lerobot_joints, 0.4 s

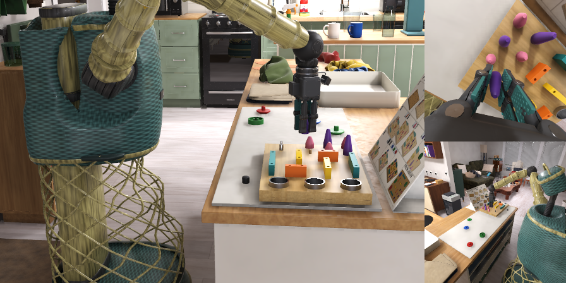R joints 146 43 25 110 -57 -62 17, 687 -332 120, 0 1 -100, 33 -94 -1, 22. Torso joints 505. Base. Camera 577 -1916 562, -10 95 -30, 100 10 -2
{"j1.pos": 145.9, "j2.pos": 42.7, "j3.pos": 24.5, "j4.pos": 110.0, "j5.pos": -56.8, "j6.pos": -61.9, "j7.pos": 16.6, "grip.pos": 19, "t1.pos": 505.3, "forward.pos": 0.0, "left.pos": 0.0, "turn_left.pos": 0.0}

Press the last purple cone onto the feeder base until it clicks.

{"j1.pos": 144.5, "j2.pos": 43.7, "j3.pos": 22.7, "j4.pos": 107.8, "j5.pos": -58.2, "j6.pos": -61.1, "j7.pos": 13.9, "grip.pos": 0, "t1.pos": 505.2, "forward.pos": 0.0, "left.pos": 0.1, "turn_left.pos": 0.0}
